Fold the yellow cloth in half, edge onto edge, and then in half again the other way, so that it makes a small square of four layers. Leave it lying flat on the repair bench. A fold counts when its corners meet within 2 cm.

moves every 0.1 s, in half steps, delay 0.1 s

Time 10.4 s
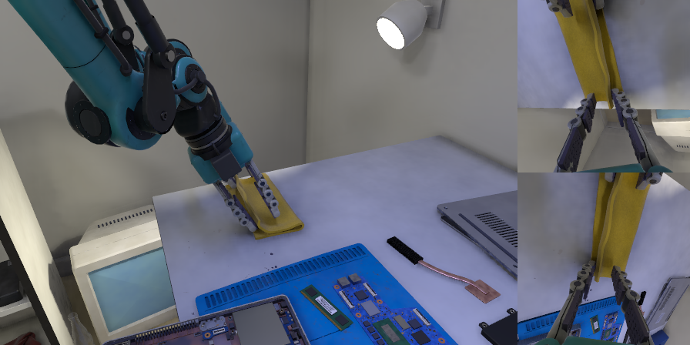C529 R498592378540591512587458526032e444462310 L488591412540591512413542474032e428454373

R490460479495498516507 L492458481496474502500
R495454465492496523500 L501458468494452503500
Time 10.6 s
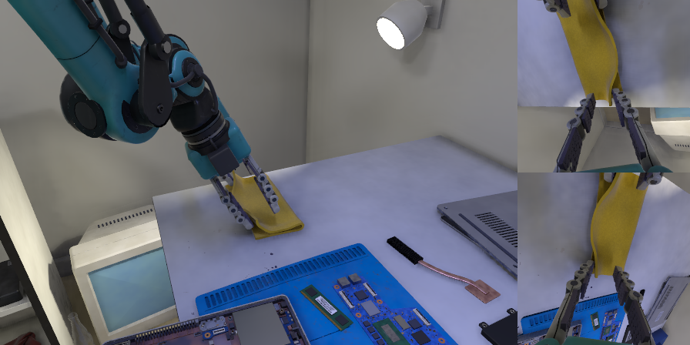C529 R497589377539591512587459526040e443460309 L487589412540591512413542473034e426452371

R500452454492496523506 L510462459491432505504
R508448438492496523500 L521468444489418507500
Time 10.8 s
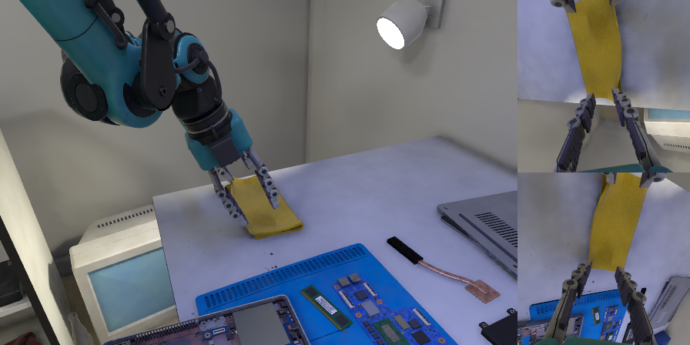C529 R497585375533594510590465528047e444457305 L487585410538591515417541462034e424449367

R513444425494496524507 L530474432487412507500
R520440409494496524500 L539482421487412507503
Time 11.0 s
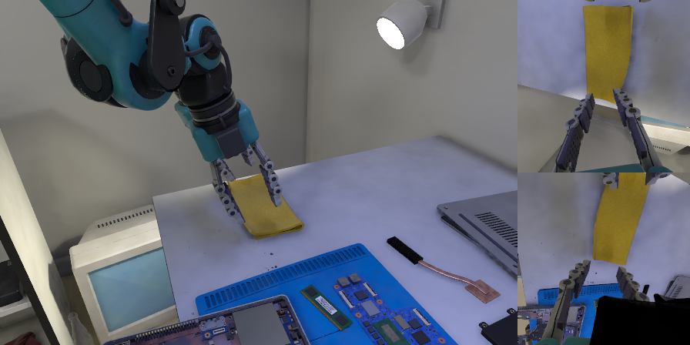C529 R497581370526596508591473530053e444454301 L488583406532593520427537443038e424446362

R526436396492496523500 L546488412487412505505
R533432383492496523500 L553496408487412505500
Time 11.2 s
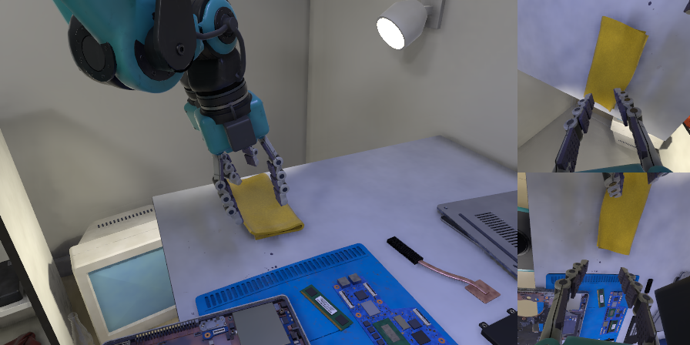C529 R499576363519598506593480531060e444450295 L492581399524594524444533424041e426446356

R536430371492498523500 L555502407487414505500
R541430365492498521500 L552510414487418505500
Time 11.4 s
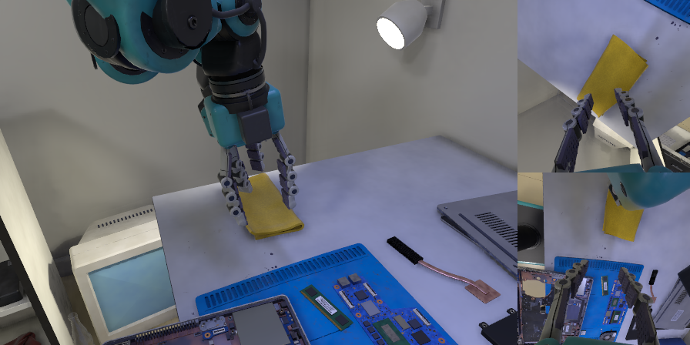C529 R501571353512599504594487533060e445446288 L496581392516595526465530411043e429446352

R538434371492498517500 L547514424487424505500
R527454408495498512500 L536518439487430505500
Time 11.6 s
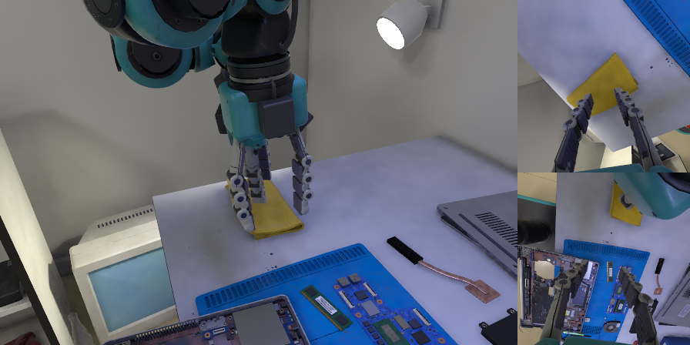C529 R505565342505600502594494534060e444443280 L501582384507596525488526404043e433448349

L526522454489436505500
L515520473492448503500
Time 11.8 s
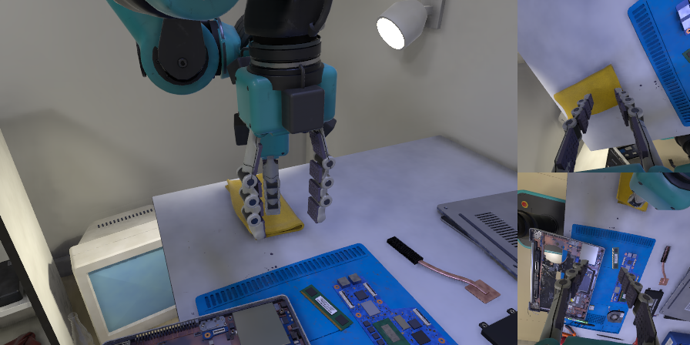C529 R508560332501600501594499535060e443440275 L504583378501597523509523403043e438451347

L507516487494462501500
hold
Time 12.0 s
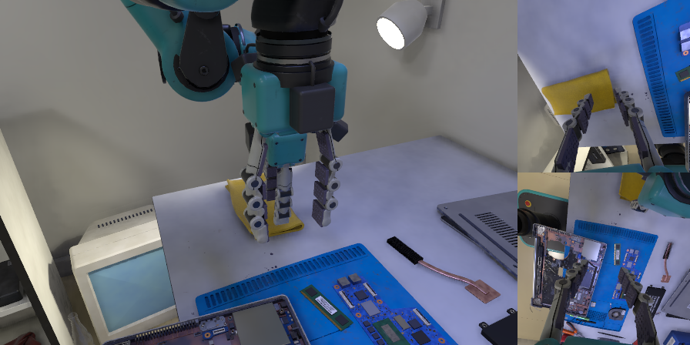C529 R508560330500600501594500535060e443440274 L506586375495598520525521406043e441454347

L500500498498490500500
R498496498
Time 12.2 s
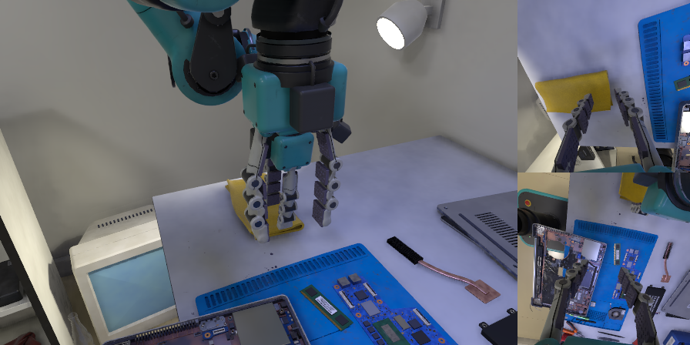C529 R508560331500600500594500535060e443440274 L507587374494598519533520408043e442455347

hold
L498498500
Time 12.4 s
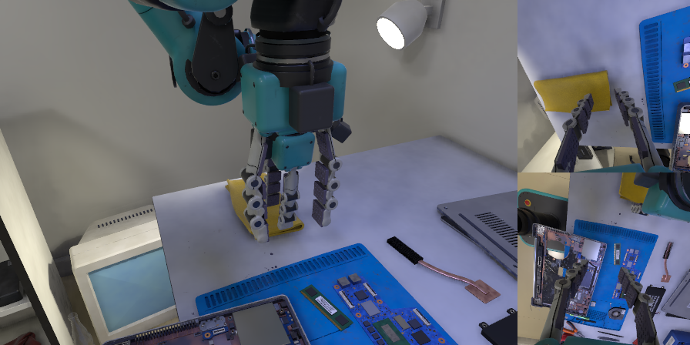C529 R508560330500600500594500535060e443440274 L507587374493598518534519408043e442455347

hold
hold
R498498500
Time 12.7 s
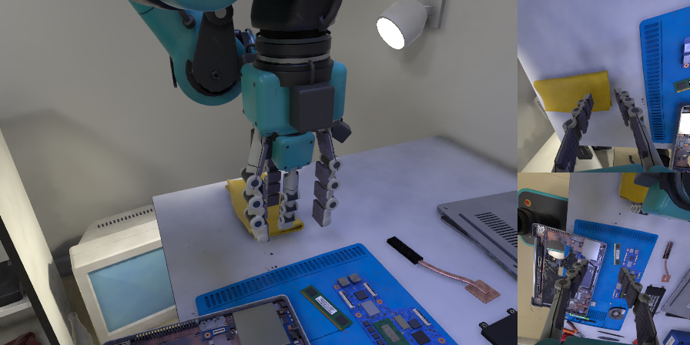C529 R508560331500600500594500535060e443440274 L507587375493598518534519408043e443455347

L498498500
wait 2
L500508498500502500500
L502520496500504500500
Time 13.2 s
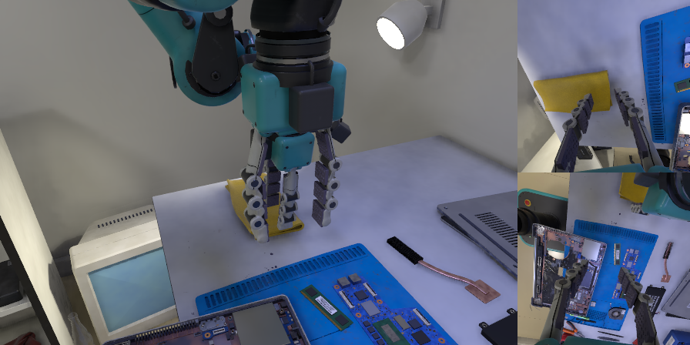C529 R508560331500600500594500535060e443440274 L507587375493598518534519408043e443455347

L502532496500506500500
L502534496
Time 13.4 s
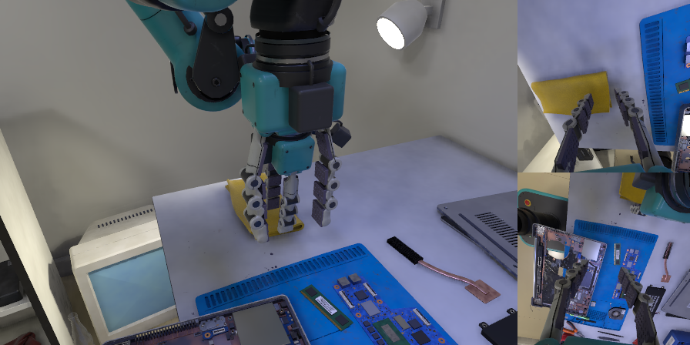C529 R508560331500600500594500535060e443440274 L507589374493598518533519408043e444456348

L500528498
L500520498500502500492
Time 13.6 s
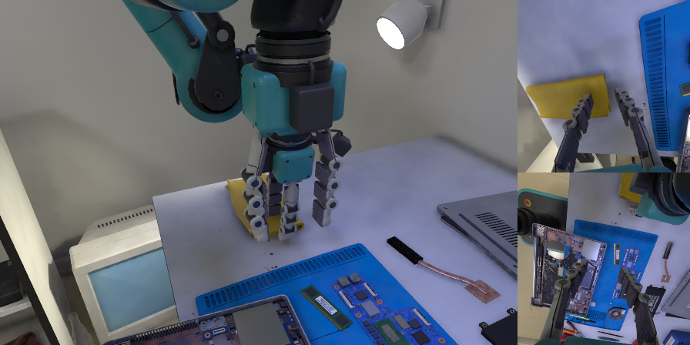C529 R508560331500600500594500535060e443440274 L507593374494598518532519407043e446458348

L498510504
L497504508500500500483
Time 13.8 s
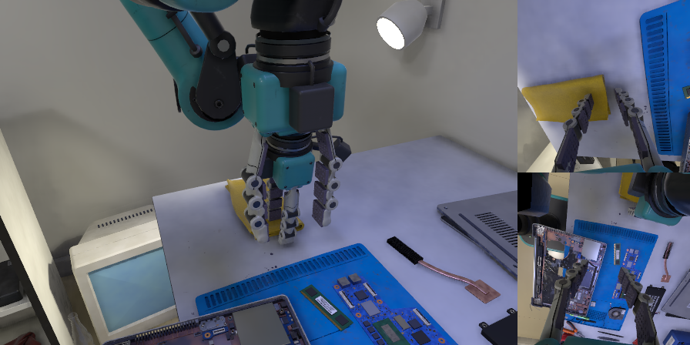C529 R508560331500600500594500535060e443440274 L507594374494598518532519407042e447460348

L495500512
L495500512500500500491
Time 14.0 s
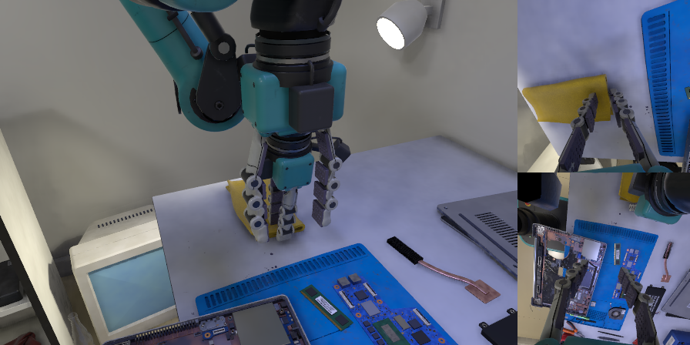C529 R508560330500600500594500535060e443440274 L507595375494598518531519407025e448460349

L493500511
L495502512500500500491
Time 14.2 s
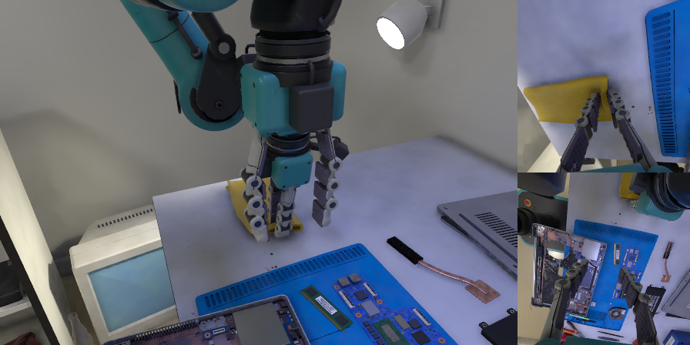C529 R508560331500600500594500535060e443440274 L507595376494598518531519407017e448460349

L495502512500500500492
L495504510500500500495
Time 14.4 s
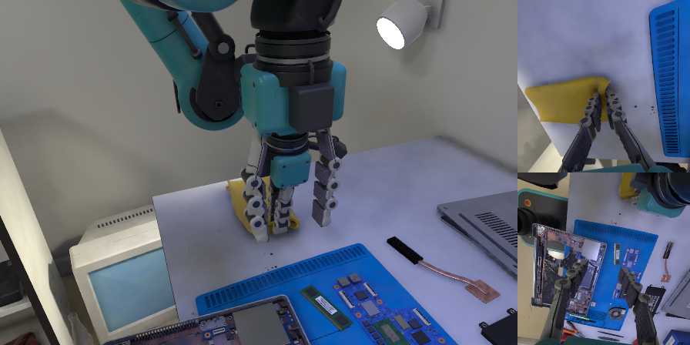C529 R508560331500600500594500535060e443440274 L506595377494598518531519407008e447460350

L495504508500500500495
L497502506500500500495
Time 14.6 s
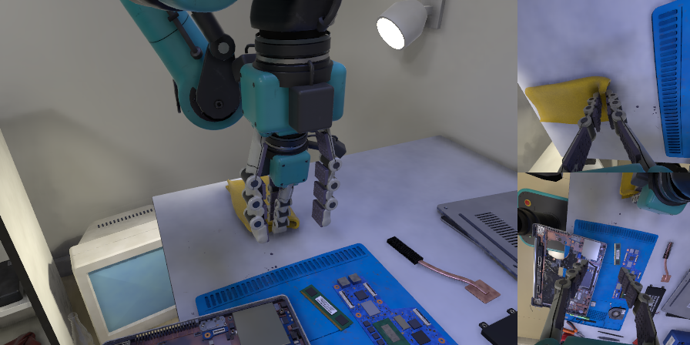C529 R508560330500600500594500535060e443440274 L506595378494598518531519407009e447460350

L498502504
hold
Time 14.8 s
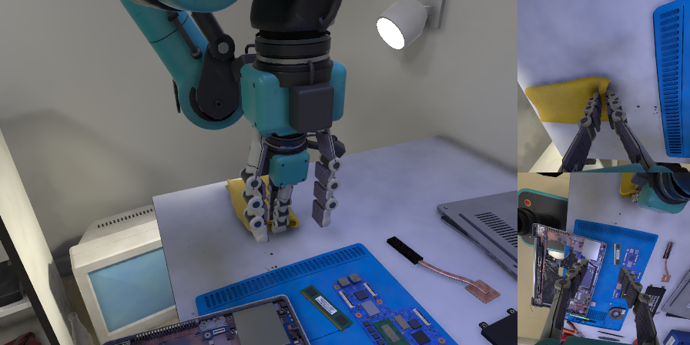C529 R508560330500600500594500535060e443440274 L506595378494598518531519407009e447460350

hold
hold
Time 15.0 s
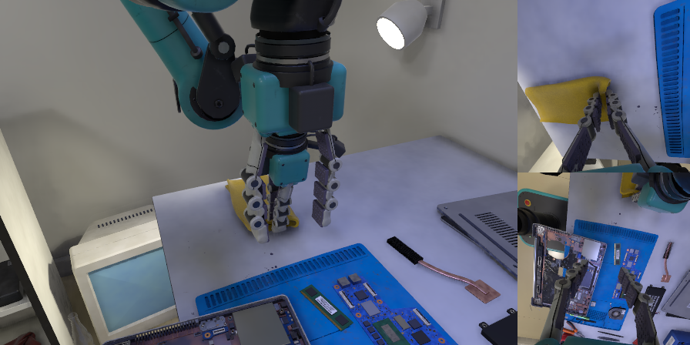C529 R508560330500600500594500535060e443440274 L506595378493598518531519407008e447461350

hold
hold
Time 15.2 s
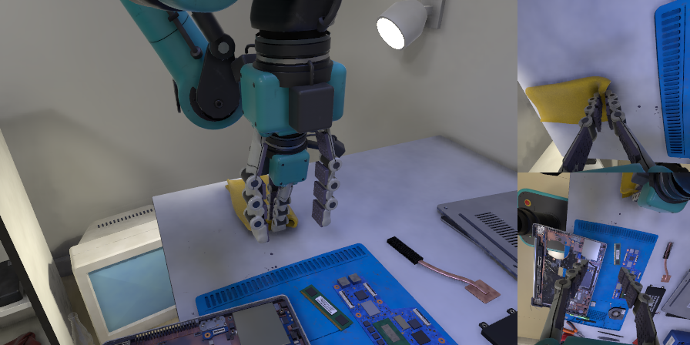C529 R508560331500600500594500535060e443440274 L506595378493598518531520407007e447461350

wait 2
R496502520 L498484504490500495500
R492508541 L495466510481500492500
R487514575502500502500 L490448519471500489500
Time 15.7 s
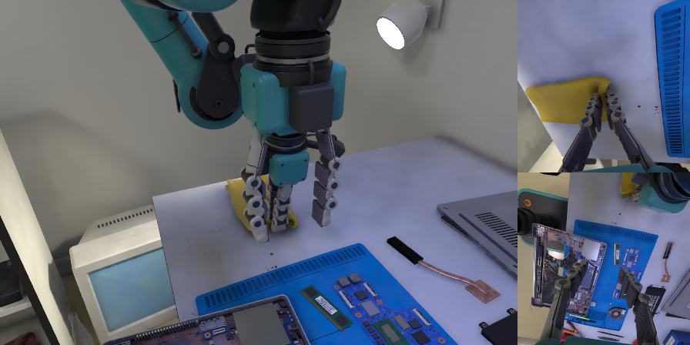C529 R508560331500600500594500535060e443440275 L506595378494598518531519407006e447460351

R481520601504500502500 L487438529465500489500
R478526625 L482438543463500487500
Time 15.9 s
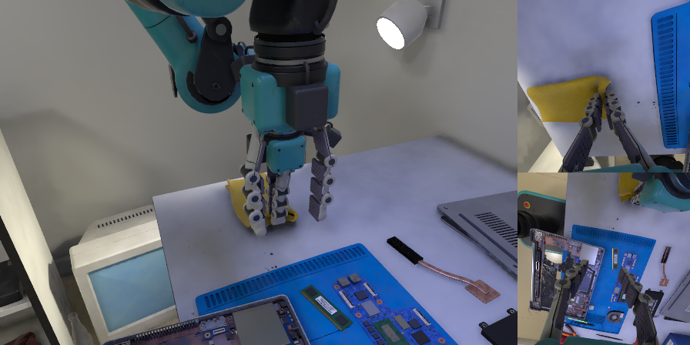C529 R508561337500600500594500535060e445442278 L505591380497599510532510406006e443457353

R477532638506500501497 L479442554461500486500
R476534646506502501500 L474452566461500486500
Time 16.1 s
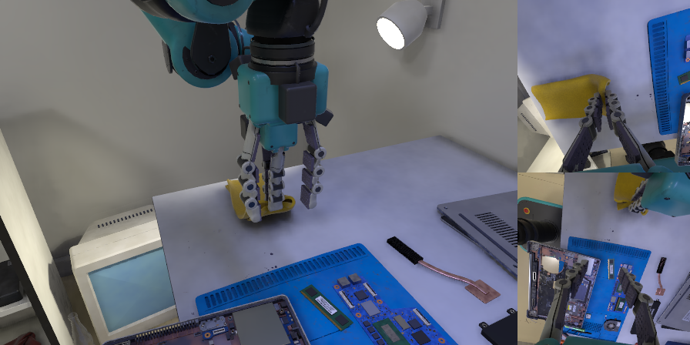C529 R506563347499600501594501534060e447445283 L504586383500600499532499405006e438454356

R476536648506502501500 L471460574461500486500
R476538648508502503500 L471474580459500484500
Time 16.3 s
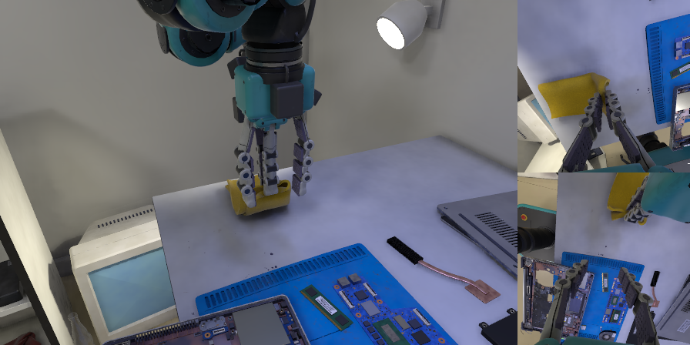C529 R504567359499600502594500534058e449449290 L502582388504599487531486406006e434452361

R476542648508502503500 L468488583457500484500
R476546646510502503500 L466508587453500484500
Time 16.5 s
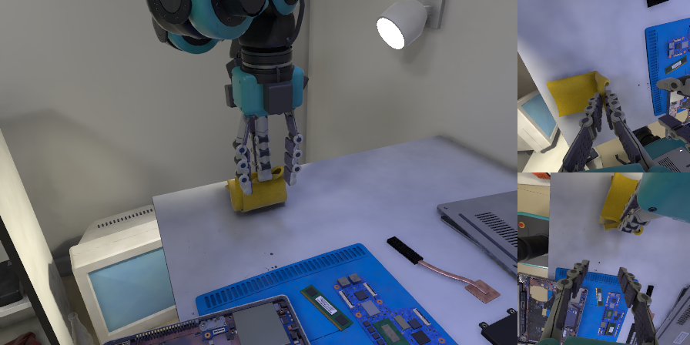C529 R502570372498600503594500534057e450455298 L500579395508597475531474408006e432453367

R477548640512502503500 L466524587451500483500
R479544615512502503500 L471538576451500483500
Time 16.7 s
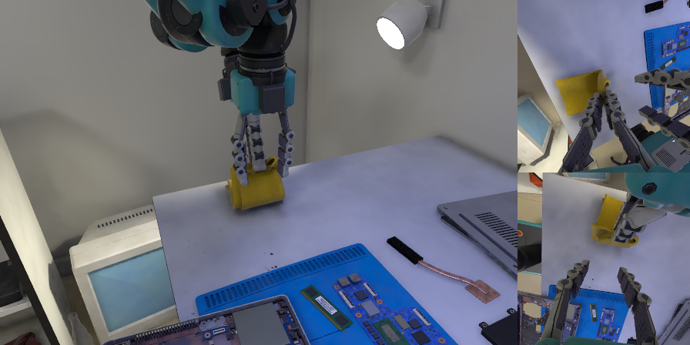C529 R500574385497600505594501533057e452461305 L497579403513592463529461413006e431457375

R484540585512502503500 L479544556455500486500
R491530549 L485544533467500489500
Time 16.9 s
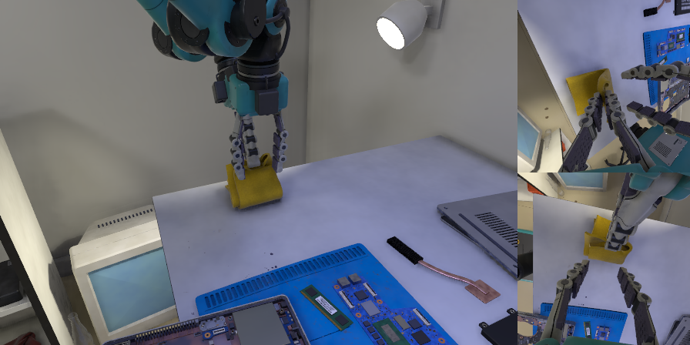C529 R498579397496600508595501533057e452468312 L494583410517585449527447420006e431465385

R496522526508502501500 L491536515481500492500
R499510510506500501500 L496522504490500497500
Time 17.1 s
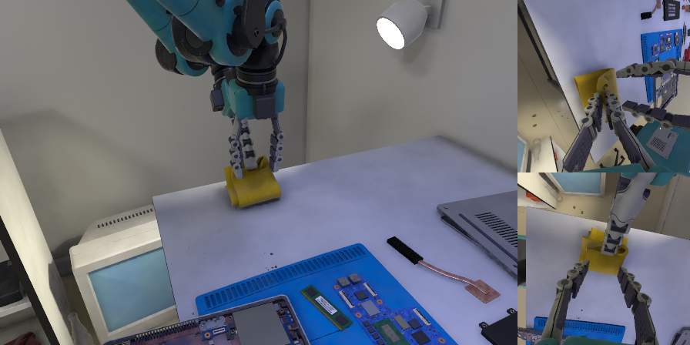C529 R497582403496599511595501532057e453472315 L493587414520577440525436427006e432473392

L498508500
R500498498
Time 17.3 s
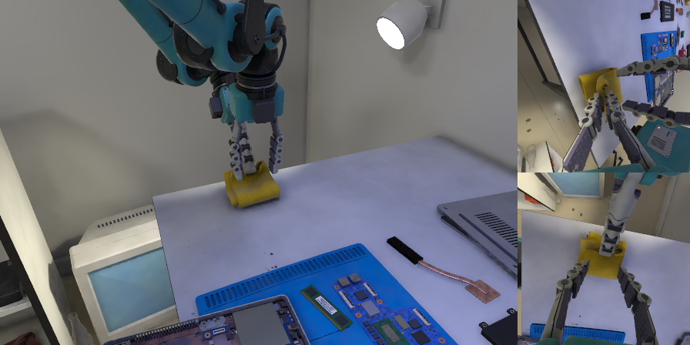C529 R497584404496599512595500532057e453473315 L493590415521574437523433429006e432477395

hold
hold
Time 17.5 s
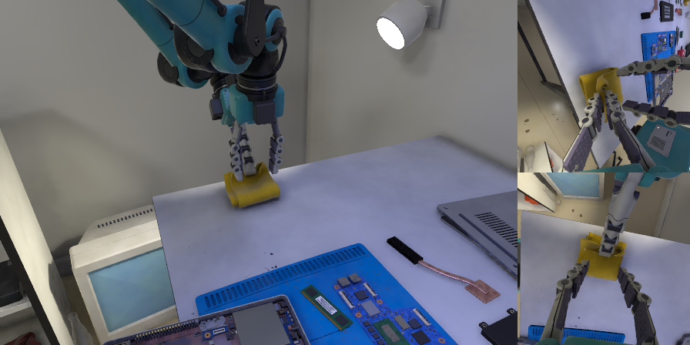C529 R497584404495599513595500532057e453473315 L493590415521574436524433430006e432478395

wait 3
R500496496 L502496496
hold
hold
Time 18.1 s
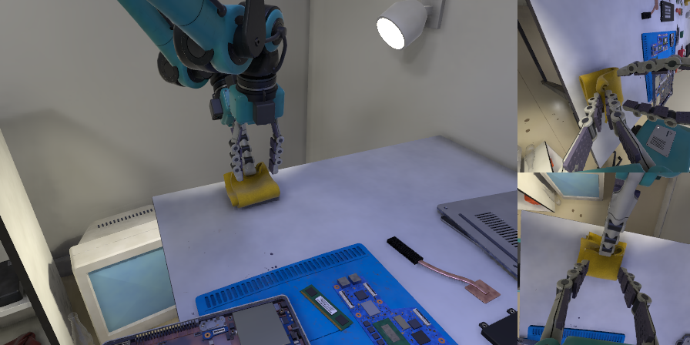C529 R497584404495599513595500532057e453473315 L493590415521574436524433430006e432478395

hold
hold
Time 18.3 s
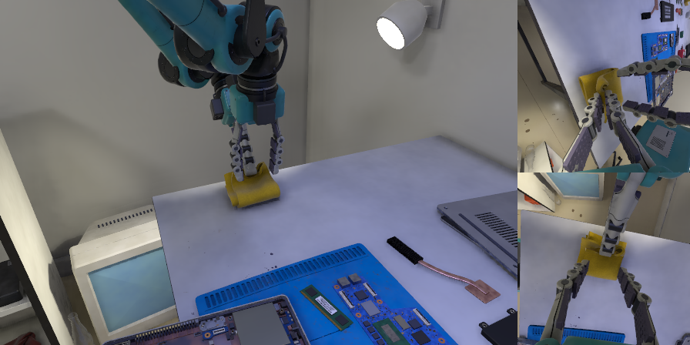C529 R498584404495599513595500532057e453473315 L493590415521574436524433430006e432478395

R498512498
R498528498
R498538498
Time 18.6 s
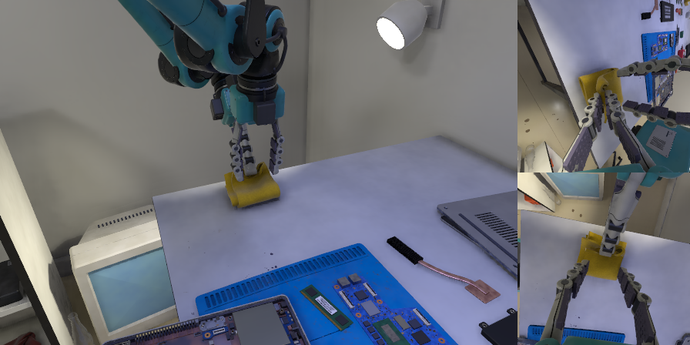C529 R498584404495599513595500532057e454473315 L493590415521574436524433430006e432478395

R500536498
R500524498
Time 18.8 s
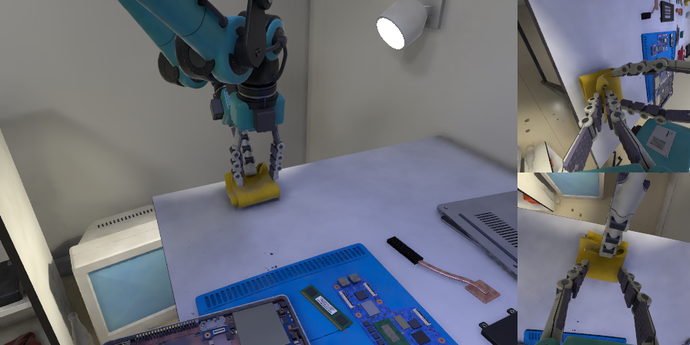C529 R497588404495599513595500532057e454475316 L493590415521574436524433430006e432478395

R500512498500500500497 L498496498500500500510
R498504498500500500509
